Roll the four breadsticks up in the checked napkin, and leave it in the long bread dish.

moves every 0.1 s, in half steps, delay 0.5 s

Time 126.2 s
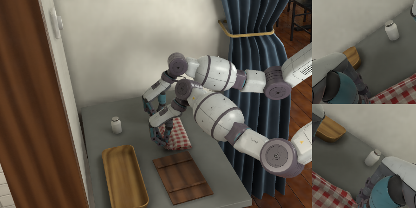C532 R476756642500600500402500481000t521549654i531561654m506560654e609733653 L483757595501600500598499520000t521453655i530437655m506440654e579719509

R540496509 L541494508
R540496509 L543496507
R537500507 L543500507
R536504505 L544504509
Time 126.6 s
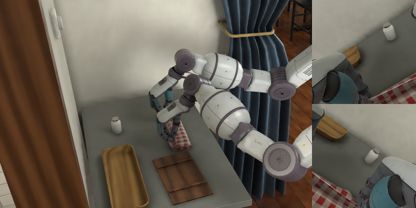C532 R485753644500600500402500481000t521549654i531561654m506560654e615736656 L492752596500600500598500520000t521453655i530437655m506440654e581721507

R536508505 L544510509e513514495
R537508507 L542514510e513512495
R537508507 L540514510
R537510507 L540514510
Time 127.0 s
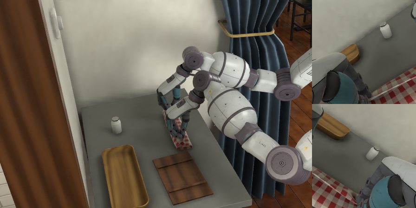C532 R493752646500600500402500481000t521549654i531561654m506560654e622740659 L501751598500600500598500520000t521453655i530437655m506440654e584724506

R534510506 L538514509
R532506505 L531512508
R518502502 L519508504
hold
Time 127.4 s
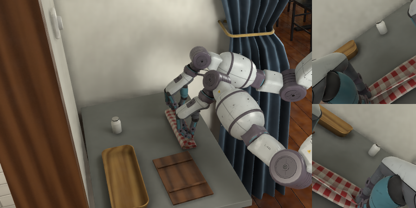C532 R501753647500600500402500481000t521549654i531561654m506560654e629743662 L511753600500600500598500520000t521453655i530437655m506440654e587728505

R498500501
hold
hold
hold
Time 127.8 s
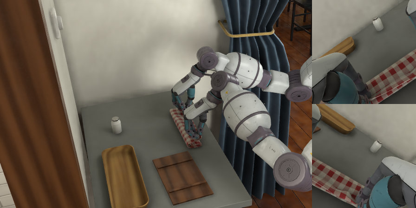C532 R509755648500600500402500481000t521549654i531561654m506560654e636745664 L518756602500600500598500520000t521453655i530437655m506440654e590731505

L500498500
R498498501 L498498501
L498498501
hold
hold
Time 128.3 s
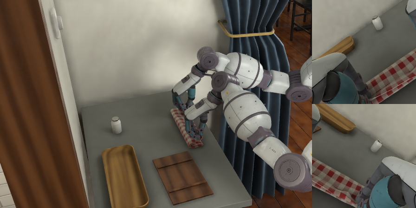C532 R509755648500600500402500481000t521549654i531561654m506560654e637745664 L518756602501600500598499520000t521453655i530437655m506440654e591731505

hold
hold
hold
hold
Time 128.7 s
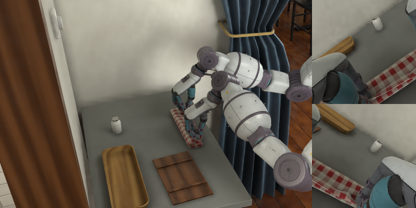C532 R508755649500600500402500481000t521549654i531561654m506560654e636745664 L518756602501600500598499520000t521453655i530437655m506440654e590731505

hold
hold
hold
hold
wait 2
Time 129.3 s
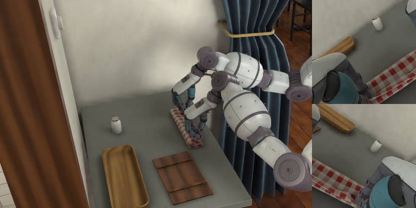C532 R508755649500600500402500481000t521549654i531561654m506560654e636745664 L518756602501600500598499520000t521453655i530437655m506440654e590731505

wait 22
R496488500 L496486500
R491476499 L490470497
R487466501 L489462498e483482500
R489464500 L491466499e483482500
R491460499 L493464498
R497464499 L500464500
R504472500 L509470501
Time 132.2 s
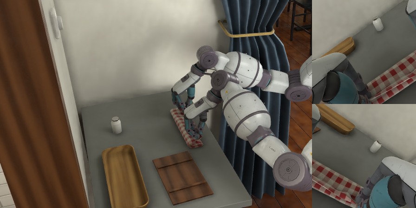C532 R508753648500600500402500481000t521549654i531561654m506560654e636745664 L517753602500600500598500520000t521453655i530437655m506440654e590731506

R514478503 L519478504
R525496503 L526496505
R531514503e528516500 L530514506
R530528506 L529526504
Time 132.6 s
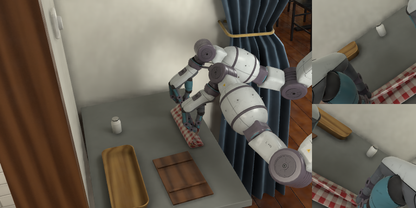C532 R506745648500600500402500481000t521549654i531561654m506560654e631742665 L516746601501600500598499520000t521453655i530437655m506440654e587727506

R527532505 L525530503
R520534503 L520532503
R518536502 L518536502e514512491
R514534503 L514534503
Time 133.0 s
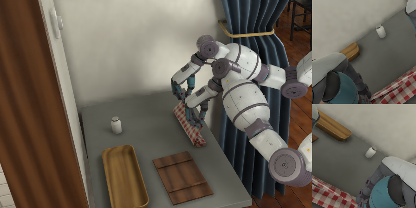C532 R510743649500600500402500481000t521549654i531561654m506560654e632742666 L520743602500600500598500520000t521453655i530437655m506440654e587727507

R510530503 L510528503
R505518502 L508518503
hold
hold
